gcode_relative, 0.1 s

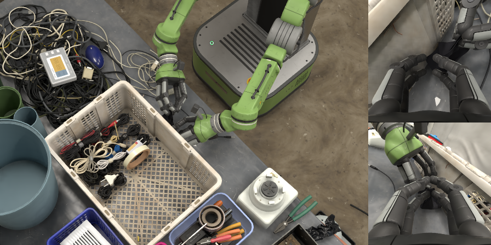R 624 180 80, 57 80 -18, 77 -44 47, 0, tips 18 -4 147, 18 6 148, -18 9 149, -18 -6 148. L 670 242 42, 65 -52 -55, -76 -51 -41, 12, tips 18 14 147, 18 -14 147, -18 -14 146, -18 14 147. Camera 1145 805 1795, -28 -30 -91, -75 66 1

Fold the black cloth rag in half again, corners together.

T2 G91 G1 X0.0 Y0.0 Z0.0 A0.0 B0.0 C0.0 S11.3
